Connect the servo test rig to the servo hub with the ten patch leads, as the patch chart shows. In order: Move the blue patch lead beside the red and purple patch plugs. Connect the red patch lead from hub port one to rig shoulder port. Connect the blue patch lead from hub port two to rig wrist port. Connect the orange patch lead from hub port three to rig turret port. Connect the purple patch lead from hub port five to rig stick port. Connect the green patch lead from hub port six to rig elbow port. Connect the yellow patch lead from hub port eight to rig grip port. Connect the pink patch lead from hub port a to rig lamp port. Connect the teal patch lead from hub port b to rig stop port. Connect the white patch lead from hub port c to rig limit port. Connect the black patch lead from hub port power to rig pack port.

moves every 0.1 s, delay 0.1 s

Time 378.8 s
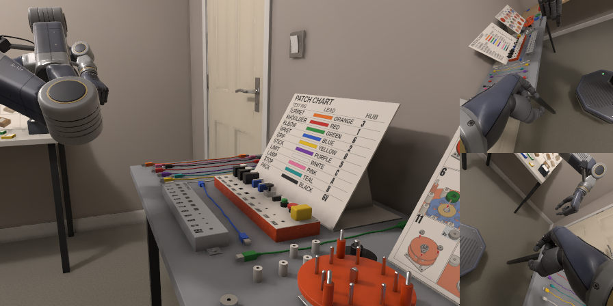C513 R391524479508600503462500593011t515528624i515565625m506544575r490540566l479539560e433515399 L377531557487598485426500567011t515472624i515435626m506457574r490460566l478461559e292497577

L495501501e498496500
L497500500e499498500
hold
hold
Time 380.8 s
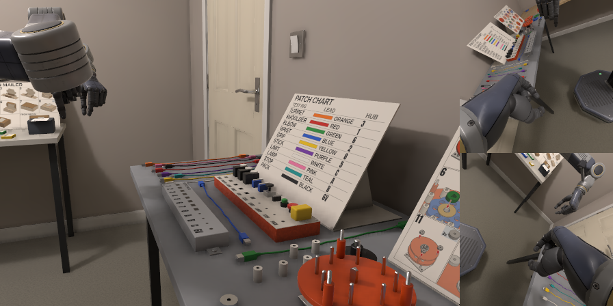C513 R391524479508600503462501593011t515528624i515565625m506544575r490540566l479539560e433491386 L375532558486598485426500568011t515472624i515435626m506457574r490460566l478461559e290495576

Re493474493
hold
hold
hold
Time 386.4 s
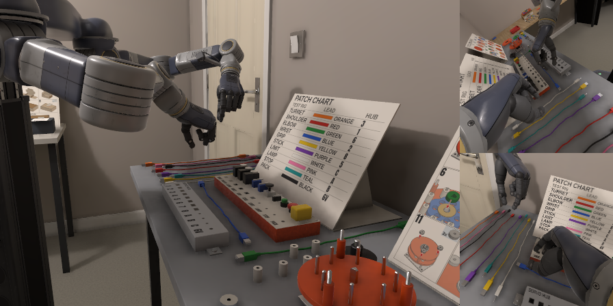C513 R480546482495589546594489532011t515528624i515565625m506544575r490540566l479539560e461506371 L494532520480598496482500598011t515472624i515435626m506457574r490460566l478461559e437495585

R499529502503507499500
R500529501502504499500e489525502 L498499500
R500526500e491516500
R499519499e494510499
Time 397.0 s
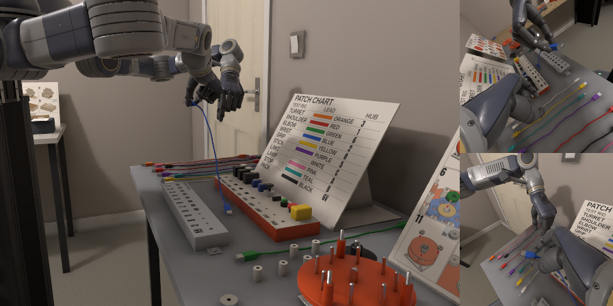C513 R476516492454577544569500573002t515534625i516557626m507545563r490542556l478542551e465482373 L494532521480598496482500598013t515473624i515433626m506457574r490460566l478461559e436495585

R501451490501488502500 L499499499
R500453490502488502500e505496509 L499499498500501501500
R499456491501488502500e506491512 L498500492500502503500
R496461493501489502500e506490513 L497500485500504505500
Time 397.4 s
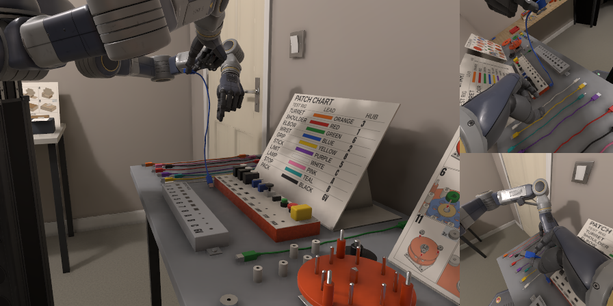C513 R476494487445575536554500584002t515534625i516557626m507545563r490542556l478542551e466482375 L493532520478598496483500598013t515473624i515433626m506457574r490460566l478461559e437495585

R493468495501490502500 L496500477500507508500
R490473497501491502500 L494500470500509510500
R489476498500491501500 L494500464500511512500
R487477499500491501500 L493500462500512513500e537499469
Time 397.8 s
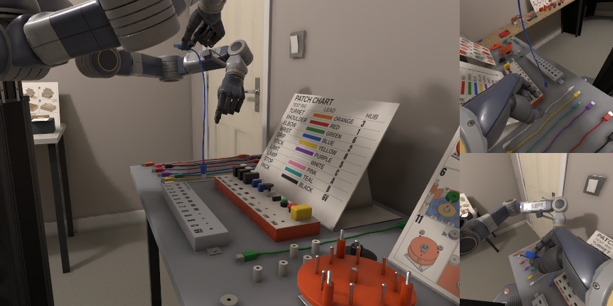C513 R473480485438573528541500591002t515534625i516557626m507545563r490542556l478542551e468478380 L491532509465594499494499600013t515473624i515433626m506457574r490460566l478461559e446495580

R487478499501492502500 L493501462500511513500e533499468
R486478499501492502500 L493502462500510512500e531504465
R486477500500491501500 L493505464500509510500e526506467
R487478500500491501500 L493507467500507507500
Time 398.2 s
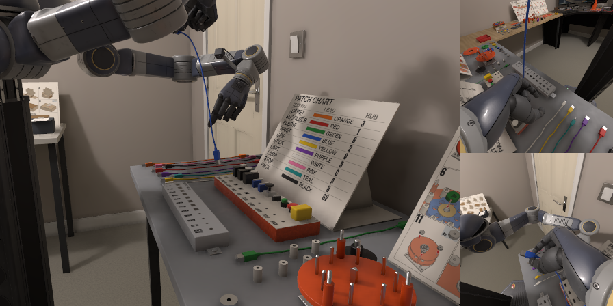C513 R467470485433572520529500596002t515534625i516557626m507545563r490542556l478542551e470474385 L488533493448585507512499599013t515473624i515433626m506457574r490460566l478461559e460495566

R488480500500493501500e506501518 L493508473500504504500
R490483500500494501500 L494508478500501502500
R492489500500495501500 L495507485
R494493499500497500500 L497505491
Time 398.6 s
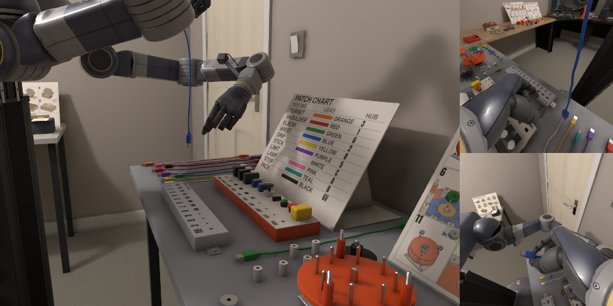C513 R463462484431571513518500598002t515534625i516557626m507545563r490542556l478542551e472472393 L486536482443582510517500599013t515473624i515433626m506457574r490460566l478461559e467498556

R497496499 L498502496
L499500498500500500500
hold
hold
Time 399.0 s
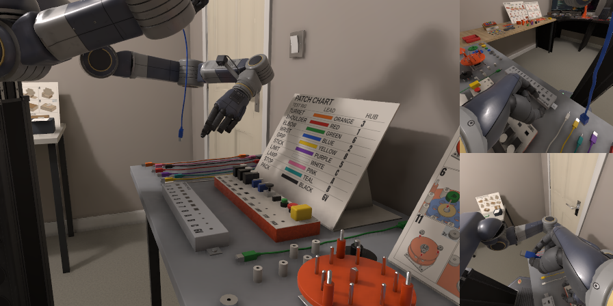C513 R462461484431571512517500599002t515534625i516557626m507545563r490542556l478542551e472471394 L485537480443582510517500599013t515473624i515433626m506457574r490460566l478461559e467499555

hold
hold
hold
R498500500
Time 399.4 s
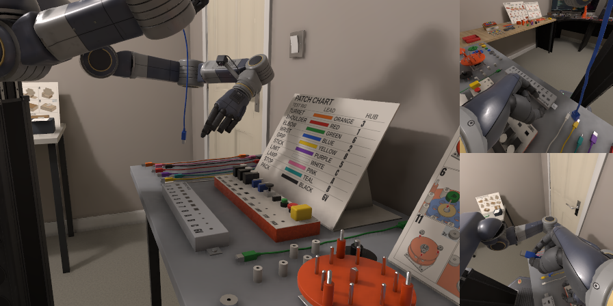C513 R462461484430571512517500599002t515534625i516557626m507545563r490542556l478542551e472472394 L485537480443582510517500599013t515473624i515433626m506457574r490460566l478461559e467499555

hold
hold
hold
hold
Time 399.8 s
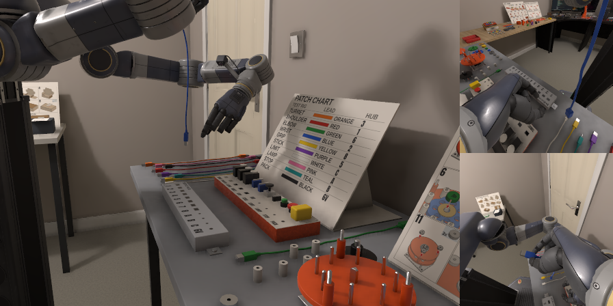C513 R462461484430571512517500599002t515534625i516557626m507545563r490542556l478542551e472472394 L485537480443582510517500599013t515473624i515433626m506457574r490460566l478461559e467499555

hold
hold
hold
hold
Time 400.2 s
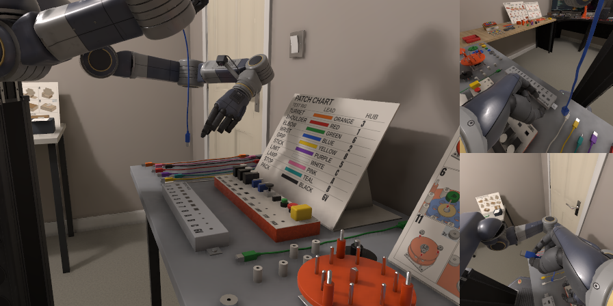C513 R462461484430571512517500599002t515534625i516557626m507545563r490542556l478542551e472472394 L485537480443582510517500599013t515473624i515433626m506457574r490460566l478461559e467499555

hold
hold
hold
Rt504520493r500501500
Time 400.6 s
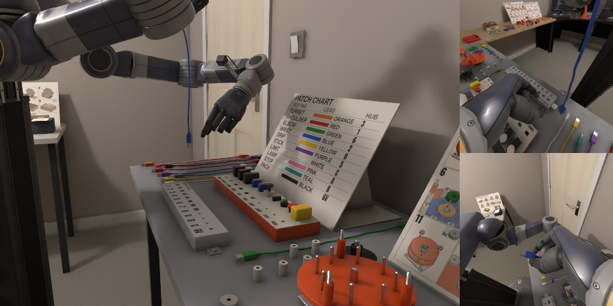C513 R462461484430571512517500599002t515534625i516557626m507545563r490542556l478542551e472472394 L485537480443582510517500599013t515473624i515433626m506457574r490460566l478461559e467499555

hold
hold
hold
hold
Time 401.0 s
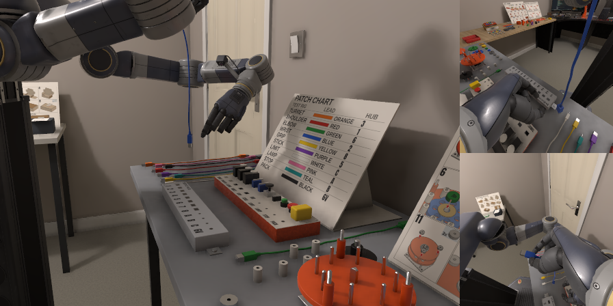C513 R462461484430571512517500599002t515534625i516557626m507545563r490543556l478542551e472472394 L485537480443582510517500599013t515473624i515433626m506457574r490460566l478461559e467499555

hold
hold
hold
hold
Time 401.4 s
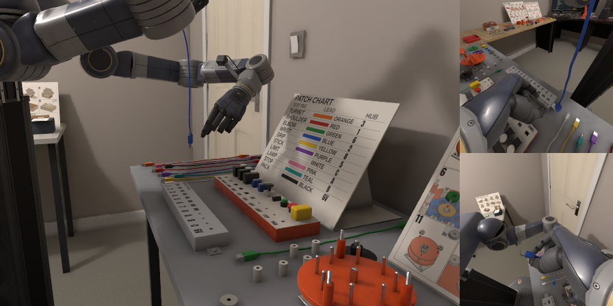C513 R462461484430571512517500599002t515534625i516557626m507545563r490543556l478542551e472472394 L485537480443582510517500599013t515473624i515433626m506457574r490460566l478461559e467499555

hold
hold
hold
hold
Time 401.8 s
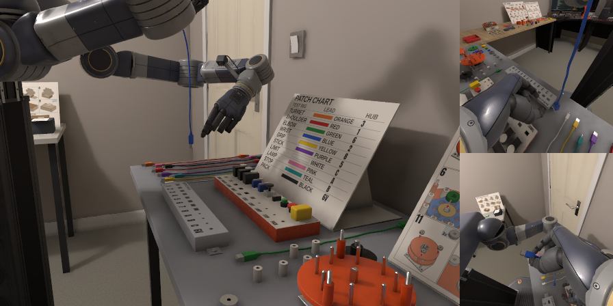C513 R462461484430571512517500599002t515534625i516557626m507545563r490543556l478542551e472472394 L485537480443582510517500599013t515473624i515433626m506457574r490460566l478461559e467499555

hold
hold
hold
hold
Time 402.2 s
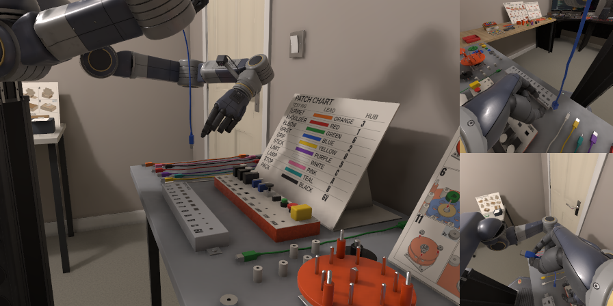C513 R462461484430571512517500599002t515534625i516557626m507545563r490543556l478542551e472472394 L485537480443582510517500599013t515473624i515433626m506457574r490460566l478461559e467499555

hold
hold
hold
hold
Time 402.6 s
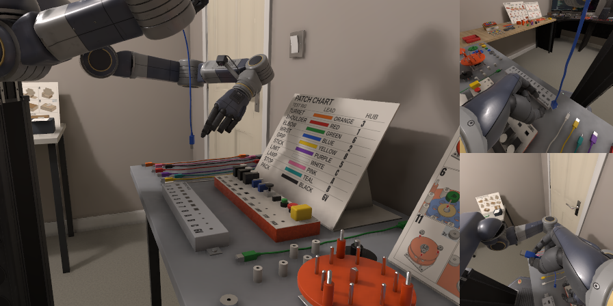C513 R462461484430571512517500599002t515534625i516557626m507545563r490543556l478542551e472472394 L485537480443582510517500599013t515473624i515433626m506457574r490460566l478461559e467499555

hold
hold
hold
hold
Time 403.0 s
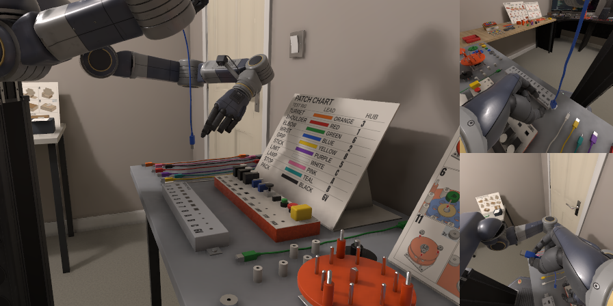C513 R462461484430571512517500599002t515534625i516557626m507545563r490543556l478542551e472472394 L485537480443582510517500599013t515473624i515433626m506457574r490460566l478461559e467499555

hold
hold
hold
hold
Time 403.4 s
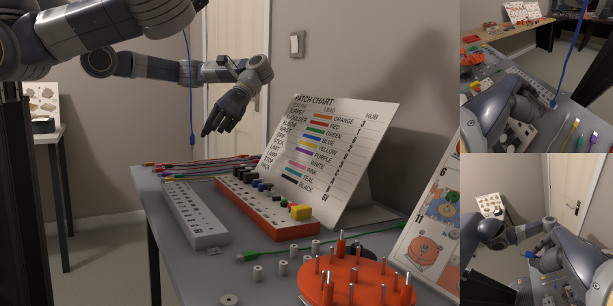C513 R462461484430571512517500599002t515534625i516557626m507545563r490543556l478542551e472472394 L485537480443582510517500599013t515473624i515433626m506457574r490460566l478461559e467499555

L495500502
L491500503500499499500
L488500505501497498500
L485500506501497498500e491497515
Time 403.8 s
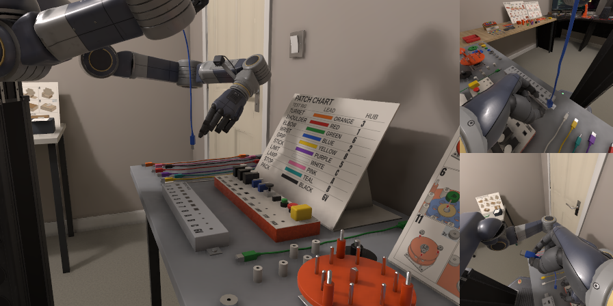C513 R462461484430571512517500599002t515534625i516557626m507545563r490543556l478542551e472472394 L483537481444582509515499599013t515473624i515433626m506457574r490460566l478461559e466500556

L485503506500498499500
L487506504t500496500i500505500
L491507502500499500500t500495500i500506500
L494506501t500495500i500506500
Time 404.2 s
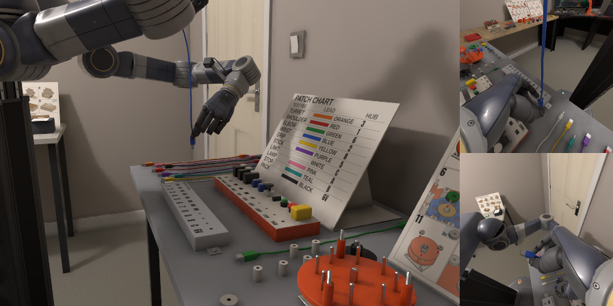C513 R462461484431571512517500599002t515534625i516557626m507545563r490543556l478542551e472472394 L477539483445583508513499599010t515471624i515435626m506457574r490460566l478461559e462500563

Lt500496500i500506500
Lt500496500i501506500
L499500499t500496500i501507500
Lt501497499i501505498
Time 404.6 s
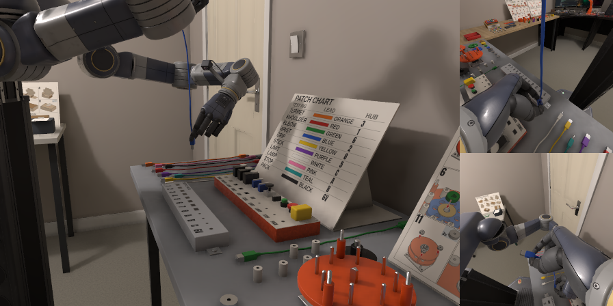C513 R462461484430571512517500599002t515534625i516557626m507545563r490543556l478542551e472472394 L477541483445583508512499599004t515468625i516441626m506457574r490460566l478461559e461501564

Lt501491497i501510496m500500498r500500498l501500498
L499499500t501485495i502514494m500500497r500500497
Lt501485495m500500497r500500497l501499497
Lt502484495i503514495m500500497r500500497
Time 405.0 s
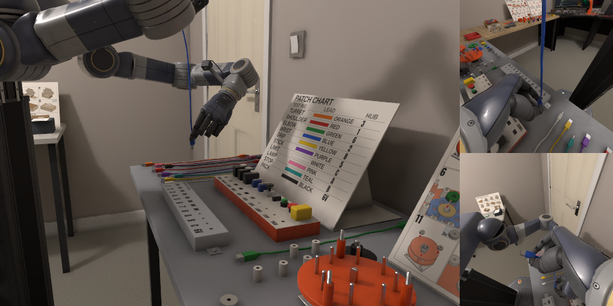C513 R462461484430571512517500599002t515534625i516557626m507545563r490543556l478542551e472472394 L477541483445583508512499599002t515467624i516443626m506456572r490460564l479461557e461501564

R498500500 Lt502485495m500500497r500500497l501500498
R497505502500499500500 L500500503501499498500m500500497r500500497l500500498
R496511504500498499500 L502500508501499495500
R494521507500497497500 L505499514500498491500i501515494m500500497r500500497l500500498
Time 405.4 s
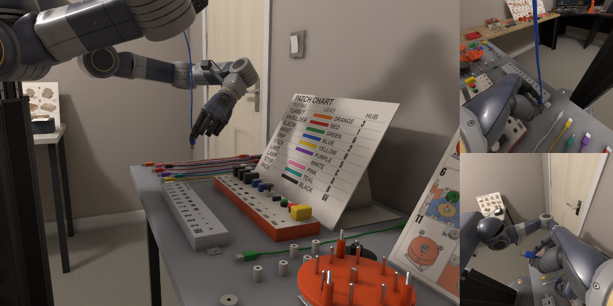C513 R462463485430571511515500599002t516534625i516557626m507545563r490543556l478542551e472472394 L477541484447584508511498599002t515466624i518443626m506456568r490460560l479460554e461501564

R491530511500496496500e504514502 L508498520500496488500e485493519
R488538514500495495500e504517504 L510499525500495485500m500500497r500499498l500499498e479492523
R487543515500494494500e504520506 L511500529500495483500e474495525
R487545515501493494500e504521508 L511500530500494482500t503486496m500499498r500499499e472497524
